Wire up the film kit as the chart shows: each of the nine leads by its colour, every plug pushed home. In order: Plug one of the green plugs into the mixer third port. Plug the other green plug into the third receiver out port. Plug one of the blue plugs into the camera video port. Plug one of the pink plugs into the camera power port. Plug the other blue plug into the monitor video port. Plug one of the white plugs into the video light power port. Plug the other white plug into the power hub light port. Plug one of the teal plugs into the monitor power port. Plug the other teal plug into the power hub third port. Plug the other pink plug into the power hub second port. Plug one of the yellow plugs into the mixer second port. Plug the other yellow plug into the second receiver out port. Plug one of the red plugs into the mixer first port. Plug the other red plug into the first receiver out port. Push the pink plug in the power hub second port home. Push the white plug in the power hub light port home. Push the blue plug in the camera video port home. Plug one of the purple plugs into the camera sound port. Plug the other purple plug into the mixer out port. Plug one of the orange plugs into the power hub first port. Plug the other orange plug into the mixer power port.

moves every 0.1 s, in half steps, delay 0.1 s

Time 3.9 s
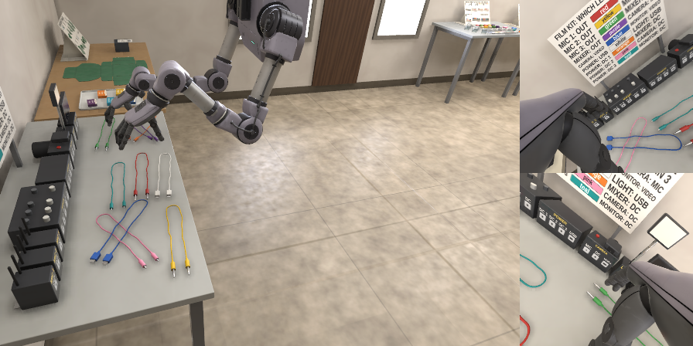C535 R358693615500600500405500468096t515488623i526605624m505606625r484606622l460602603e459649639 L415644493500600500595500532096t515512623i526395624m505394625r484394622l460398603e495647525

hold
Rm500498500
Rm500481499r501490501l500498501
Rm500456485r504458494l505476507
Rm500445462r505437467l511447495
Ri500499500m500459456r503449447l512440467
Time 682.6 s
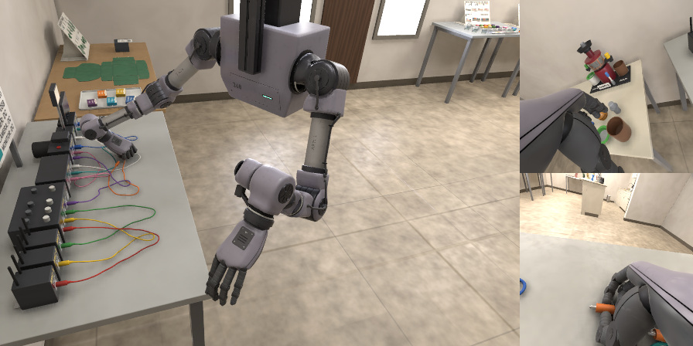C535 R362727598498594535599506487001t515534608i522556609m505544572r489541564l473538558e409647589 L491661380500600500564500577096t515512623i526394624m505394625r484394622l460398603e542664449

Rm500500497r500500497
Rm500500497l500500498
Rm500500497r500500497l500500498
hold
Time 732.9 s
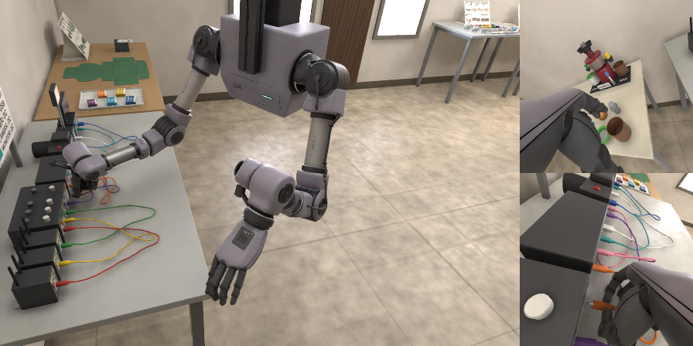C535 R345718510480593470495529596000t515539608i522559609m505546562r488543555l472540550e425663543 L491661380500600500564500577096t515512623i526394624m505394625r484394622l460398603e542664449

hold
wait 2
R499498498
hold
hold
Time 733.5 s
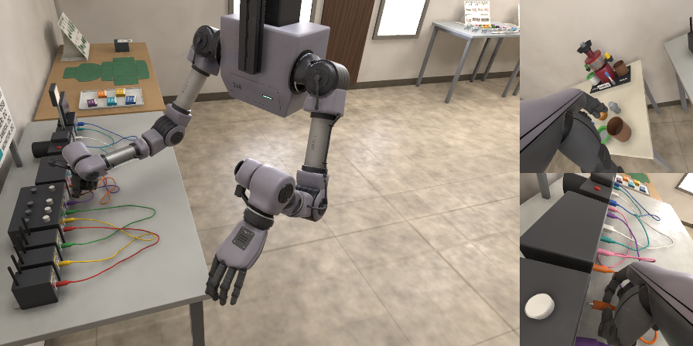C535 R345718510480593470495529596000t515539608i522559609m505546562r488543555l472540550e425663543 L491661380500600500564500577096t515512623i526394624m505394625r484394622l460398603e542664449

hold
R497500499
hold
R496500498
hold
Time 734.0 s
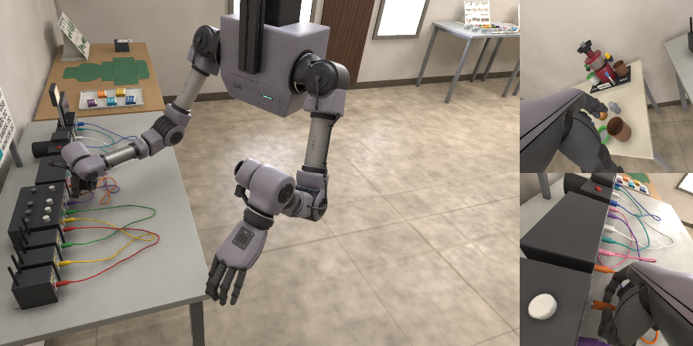C535 R344718510480593470495529596000t515539608i522559609m505546562r488543555l472540550e425662543 L491661380500600500564500577096t515512623i526394624m505394625r484394622l460398603e542664449

R499502498
R499502498
R498500497
R496498498
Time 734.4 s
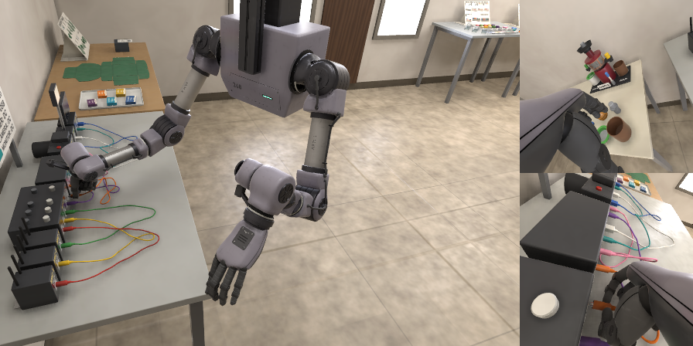C535 R344718510480593470495529596000t515539608i522559609m505546562r488543555l472540550e424662542 L491661380500600500564500577096t515512623i526394624m505394625r484394622l460398603e542664449

R496500498
R496500498
R495498499
Ri500491495
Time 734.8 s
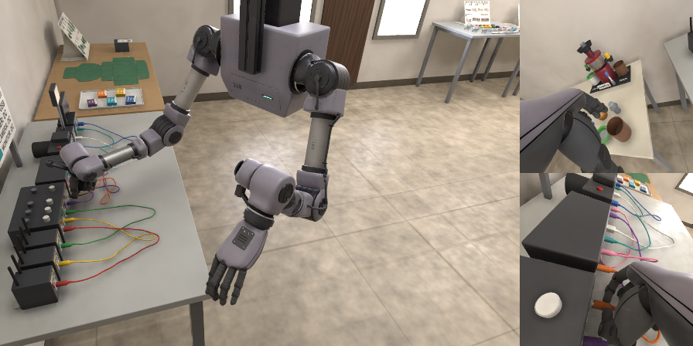C535 R343718510480593471496529596000t515539608i522559609m505546562r488543555l472540550e424662542 L491661380500600500564500577096t515512623i526394624m505394625r484394622l460398603e542664449

R495498499t502509496i499490494
R494498497t503511495i499488493
R494498497t503513493i499487492
R500500500t504515492i499485491
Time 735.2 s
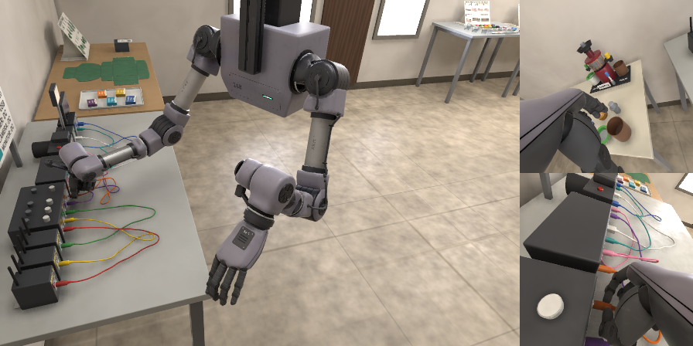C535 R343718509480593471496529596000t514539608i522559609m505546562r488543555l472540550e424661541 L491661380500600500564500577096t515512623i526394624m505394625r484394622l460398603e542664449

R500498500i499484490
Rt504516491
hold
Ri499485490
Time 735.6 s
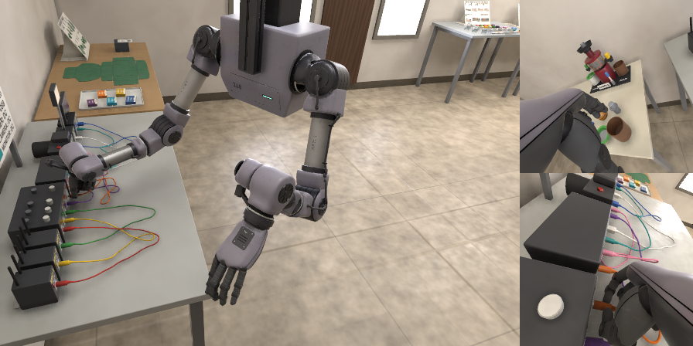C535 R343718509480593470495529596000t514539608i522558609m505546562r488543555l472540550e424662542 L491661380500600500564500577096t515512623i526394624m505394625r484394622l460398603e542664449

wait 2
R498500501t504512494i499488493
R496500500t503507497i499492496
Ri500493496
R495498499t503508496i499492495
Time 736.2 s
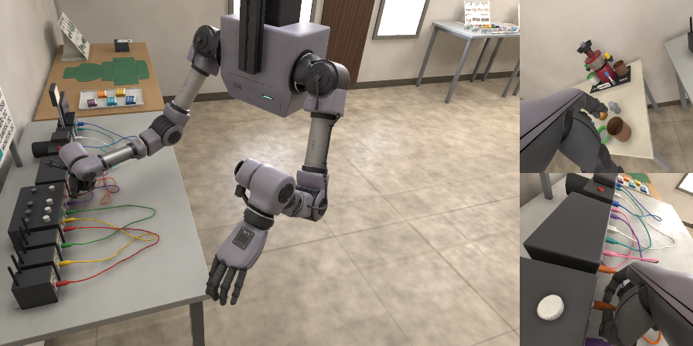C535 R343718510480593470496529596000t514539608i522558609m505546562r488543555l472540550e424661542 L491661380500600500564500577096t515512623i526394624m505394625r484394622l460398603e542664449

Rt503510495i499490494
Rt504512494i499489493
Rt504513492i499487492
Rt505515491i499486491
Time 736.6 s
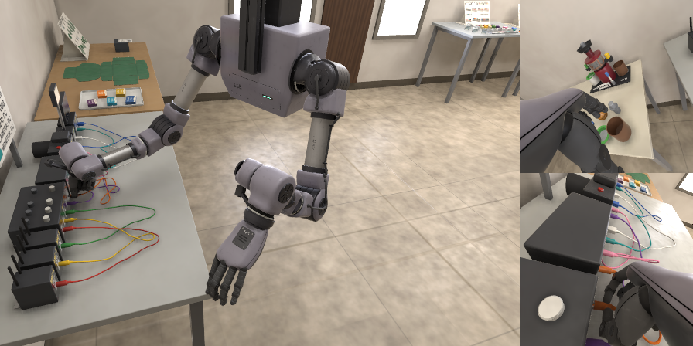C535 R343718510480593470496529596000t514539608i522558609m505546562r488543555l472540550e423661542 L491661380500600500564500577096t515512623i526394624m505394625r484394622l460398603e542664449

Rt505517490i499484490
R495496499
R492494498
R491496496
hold
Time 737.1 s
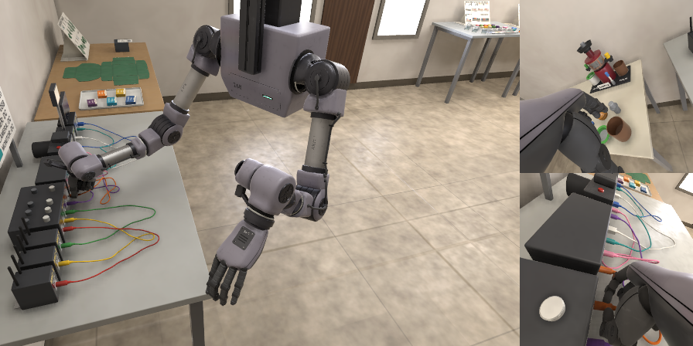C535 R342718510480593471496529596000t513540608i522558609m505546562r488543555l472540550e423661541 L491661380500600500564500577096t515512623i526394624m505394625r484394622l460398603e542664449

R492496495
hold
hold
R492498495
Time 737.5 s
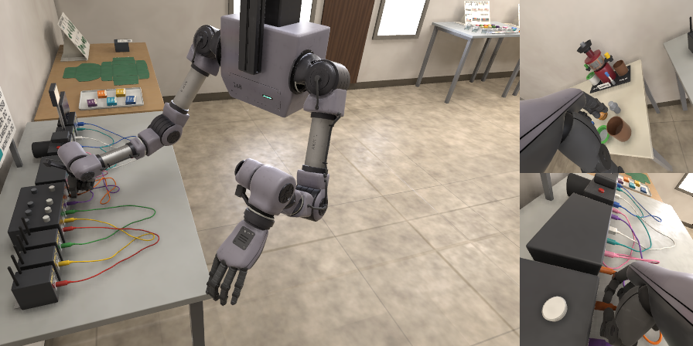C535 R342718509480593471496529596000t513540608i522558608m505546562r488543555l472540550e423661541 L491661380500600500564500577096t515512623i526394624m505394625r484394622l460398603e542664449

R491498493
R491496493498498501500
R489494493
R490496494
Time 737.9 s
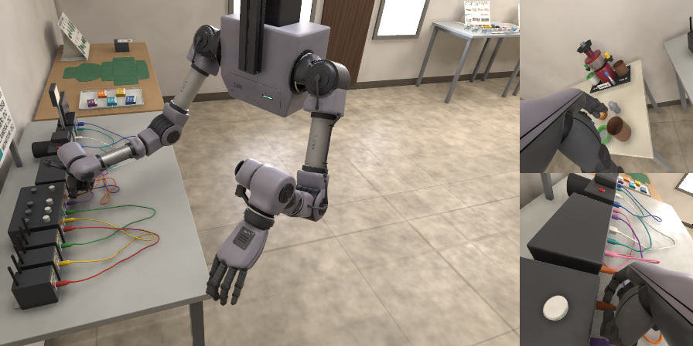C535 R342718509480593470495529595000t513540608i522558608m505546562r488543555l472540550e422661541 L491661380500600500564500577096t515512623i526394624m505394625r484394622l460398603e542664449

hold
hold
hold
R489496493
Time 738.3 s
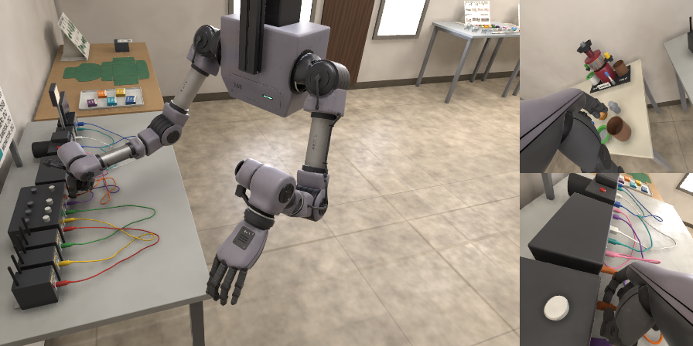C535 R342718509480593470495530595000t513540608i522558608m505546562r488543555l472540550e422661541 L491661380500600500564500577096t515512623i526394624m505394625r484394622l460398603e542664449

R487496494t508516490
hold
R490496494
R491496496500500500500
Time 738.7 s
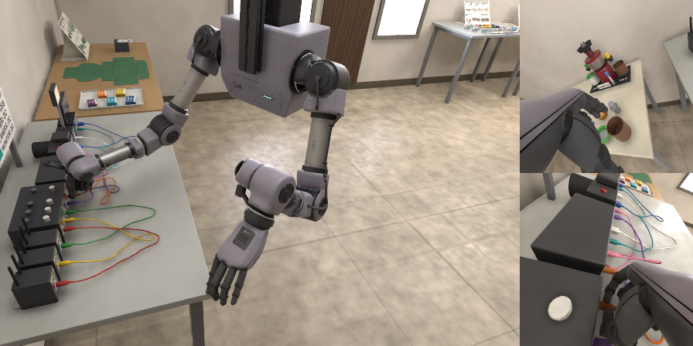C535 R341718509480593470495530595000t514540608i522558608m505546562r488543555l472540550e422660540 L491661380500600500564500577096t515512623i526394624m505394625r484394622l460398603e542664449

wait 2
R491496496
hold
R490496494
R488496495
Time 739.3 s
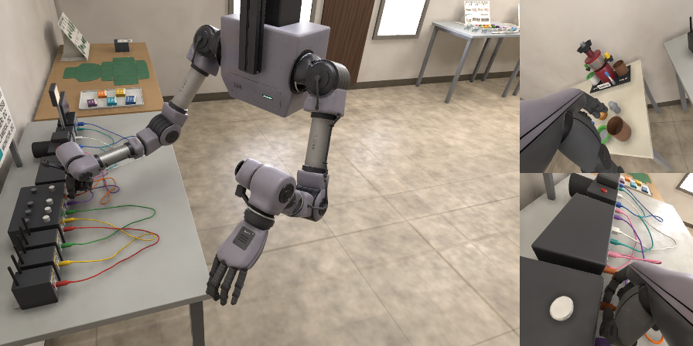C535 R341718509480593470496529595000t514540608i522558608m505546562r488543555l472540550e422660540 L491661380500600500564500577096t515512623i526394624m505394625r484394622l460398603e542664449

hold
hold
R491496496
R495496499
R497498499
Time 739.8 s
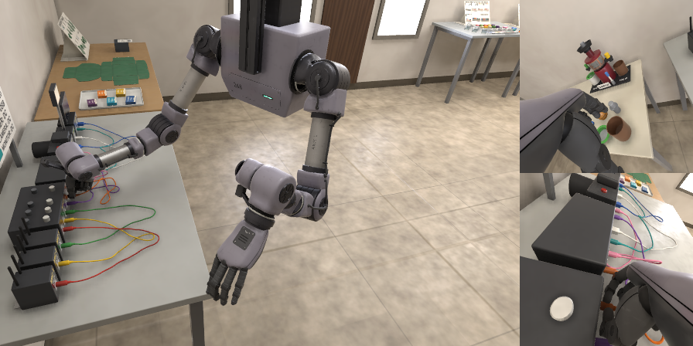C535 R341718509480593470495530595000t514540608i522558608m505546562r488543555l472540550e422660540 L491661380500600500564500577096t515512623i526394624m505394625r484394622l460398603e542664449

R498498501
R501500502
R504500502
hold
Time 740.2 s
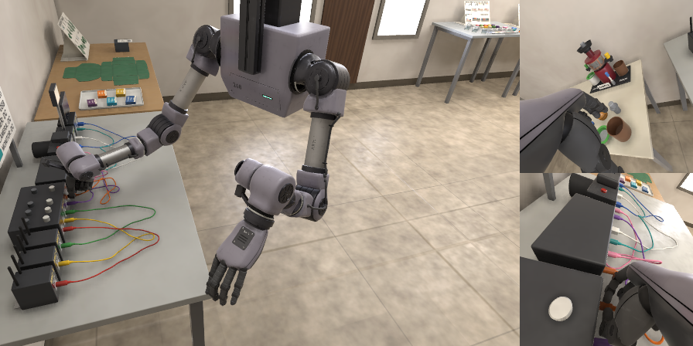C535 R341718509480593470495530595000t514539608i522558608m505546562r488543555l472540550e422661541 L491661380500600500564500577096t515512623i526394624m505394625r484394622l460398603e542664449

Rt507517488
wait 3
Rt503509495i499492496
Rt499500500i500499500
Rt500499500i500501500
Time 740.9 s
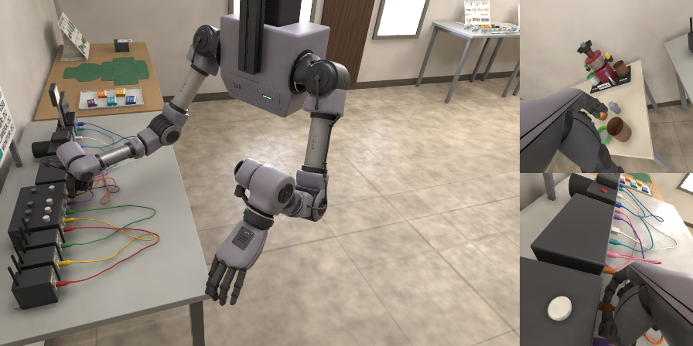C535 R341718509480593470495530595000t514539608i522558609m505546562r488543555l472540550e422661541 L491661380500600500564500577096t515512623i526394624m505394625r484394622l460398603e542664449

hold
Rt501499500i500501500
Ri500501500
Rt500496500i500504500
hold
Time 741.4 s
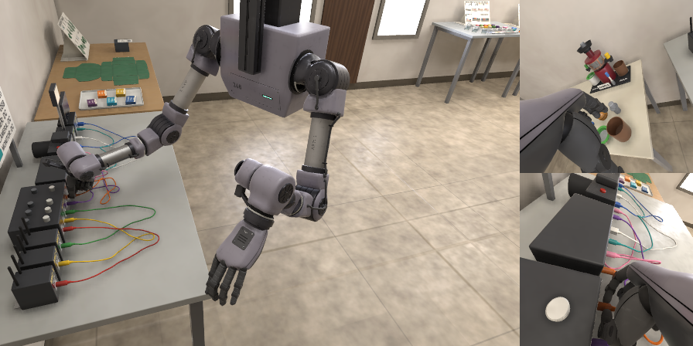C535 R342718509480593470495530595002t515536609i522561609m505546562r488543555l472540550e423661541 L491661380500600500564500577096t515512623i526394624m505394625r484394622l460398603e542664449

Ri500502500m500500501
Rt501497499m500499505r500498504l500499504
Rt501497500i500499501m500498507r500499505l500499505
Rm500498507r500499505l500499505
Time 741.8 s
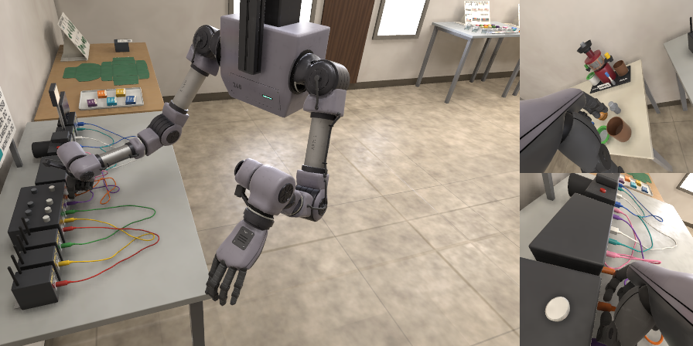C535 R342718509480593470495530595006t515532608i522563609m505544567r488542559l472539554e423661541 L491661380500600500564500577096t515512623i526394624m505394625r484394622l460398603e542664449

Rm500499507r500499506l500499504
Rl500499504
Rr500499504l500499503
Rr500499502l500499502
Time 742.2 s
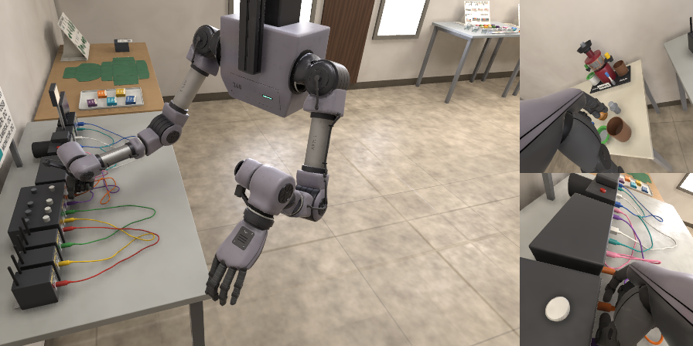C535 R342718509480593470495530595007t515531609i522562610m505543573r489541565l473538559e423661541 L491661380500600500564500577096t515512623i526394624m505394625r484394622l460398603e542664449

Rm500500501
R500496500
R503490501
R504480502
R506468503
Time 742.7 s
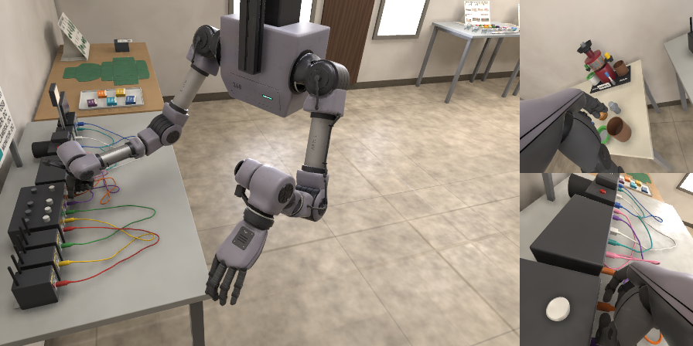C535 R342716509480593470495530595007t515531609i522562610m505543574r489540566l473538559e423661542 L491661380500600500564500577096t515512623i526394624m505394625r484394622l460398603e542664449

R509458504
R512454505
R516452507
R519454509
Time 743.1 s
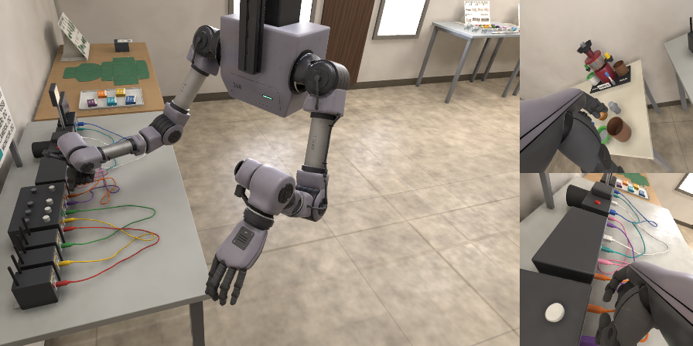C535 R344707510480593470495530595007t515531609i522562610m505543574r489540566l473538559e424662545 L491661380500600500564500577096t515512623i526394624m505394625r484394622l460398603e542664449

R522458510
R521464513
R518472510
R514480508
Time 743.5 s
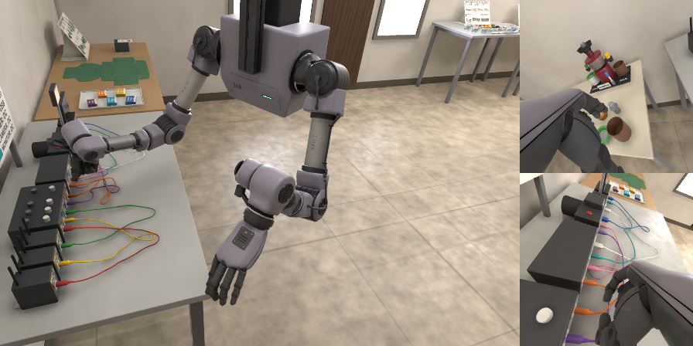C535 R349698513480593470495530595007t515531609i522562610m505543574r489540566l473538559e425664549 L491661380500600500564500577096t515512623i526394624m505394625r484394622l460398603e542664449

R509490504
R504496502
hold
hold
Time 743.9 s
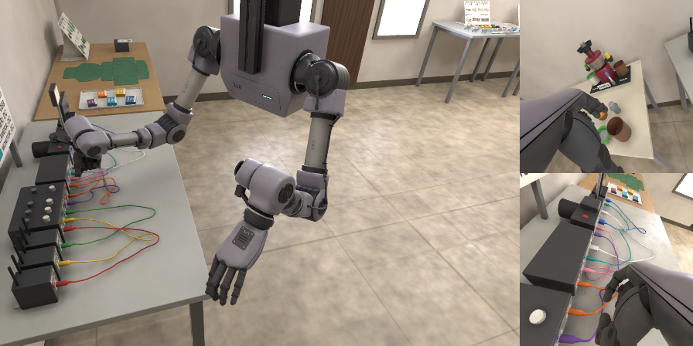C535 R350696514480593470495530595007t515531609i522562610m505543574r489540566l473538559e426664550 L491661380500600500564500577096t515512623i526394624m505394625r484394622l460398603e542664449

hold
R504496507500498504500t500497500i500503500
R512492516501496506500t500493500i501507500
R521490525503494510500t500490501i501510500
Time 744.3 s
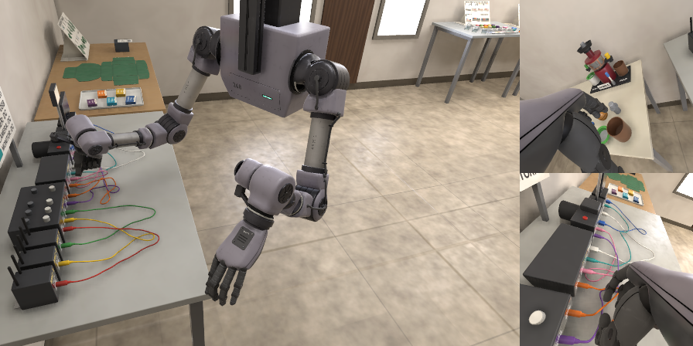C535 R351695515478593470493529595011t515528609i523565610m505543574r489540566l473538559e427665552 L491661380500600500564500577096t515512623i526394624m505394625r484394622l460398603e542664449

R527486530504492514500t500491499i501511500
R535484535503488517500t500490502i501511502
R538480540504484519500t500488507i501510507
R536480541506480518500t500487511i501509510
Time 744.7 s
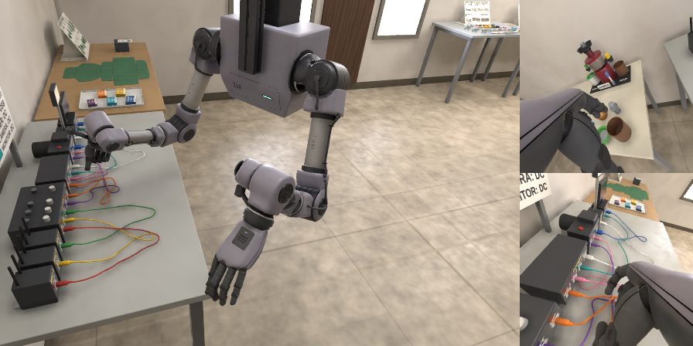C535 R358691523470590470481525595031t515515611i524579613m505543574r489540566l473538559e436669562 L491661380500600500564500577096t515512623i526394624m505394625r484394622l460398603e542664449

R535478544505478516500t500488513i501508512
R536478546504476514500t500490509i501509509
R539478547504474514500t500490504i501508504
R537480548502474511500t500491501i501511501
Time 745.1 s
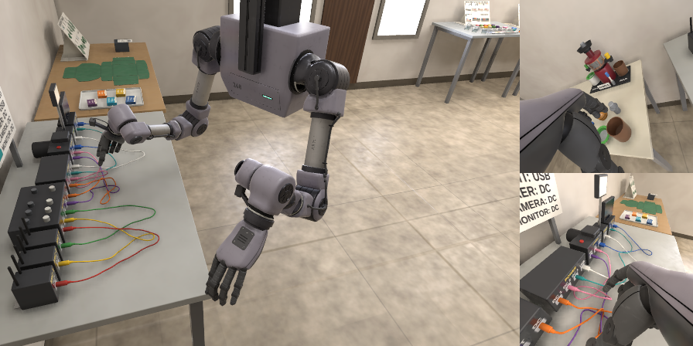C535 R366686533465588467462519591052t515500624i525592625m505543574r489540566l473538559e445669580 L491661380500600500564500577096t515512623i526394624m505394625r484394622l460398603e542664449

R536480549501472509500t500490499i501512499
R530480543500474507500t500491499i501510499
R528484532500476504500
R519488521500482500500t500497499
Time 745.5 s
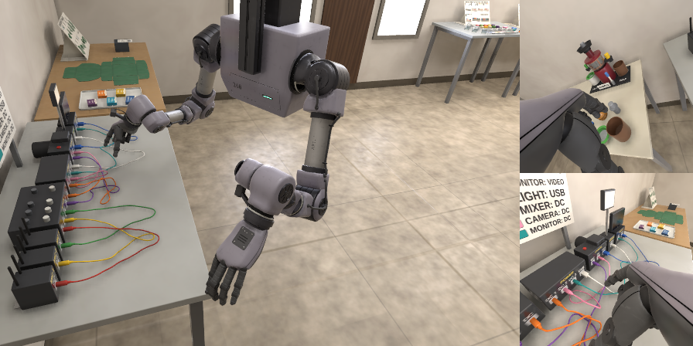C535 R373682541467586461444515581070t515489623i526605624m505543574r489540566l473538559e447659605 L491661380500600500564500577096t515512623i526394624m505394625r484394622l460398603e542664449

R513494513500488500500
R504496507500494500500
hold
hold
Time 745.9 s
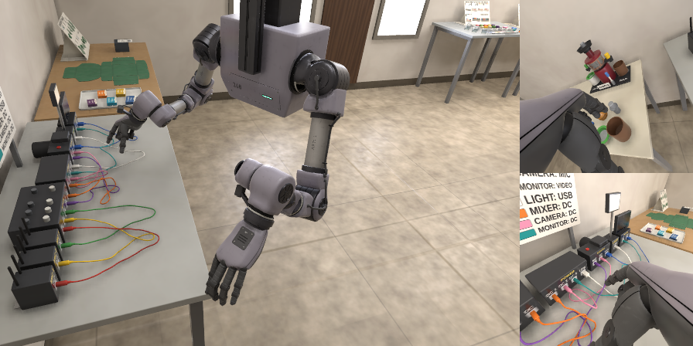C535 R375681543469586459440516578071t515488623i526605624m505543574r489540566l473538559e444652613 L491661380500600500564500577096t515512623i526394624m505394625r484394622l460398603e542664449

hold
hold
hold
hold
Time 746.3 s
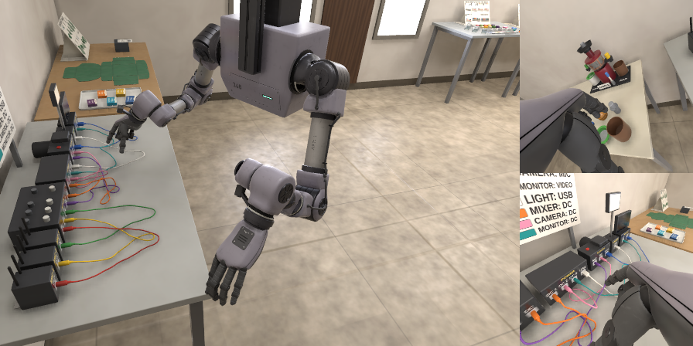C535 R375681543469586459440516578071t515488623i526605624m505543574r489540566l473538559e444652613 L491661380500600500564500577096t515512623i526394624m505394625r484394622l460398603e542664449

hold
hold
hold
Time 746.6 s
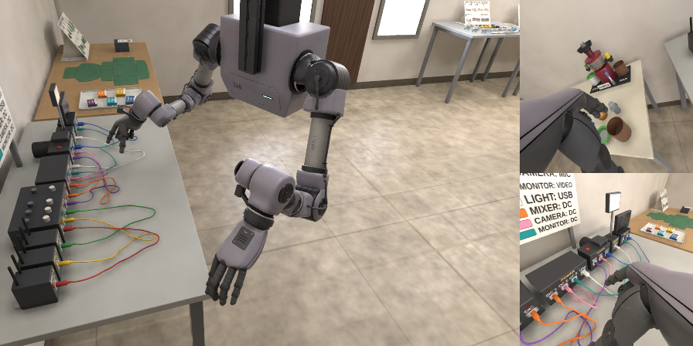C535 R375681543469586459440516578071t515488623i526605624m505543574r489540566l473538559e444652613 L491661380500600500564500577096t515512623i526394624m505394625r484394622l460398603e542664449

hold
hold
hold
hold
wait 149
done
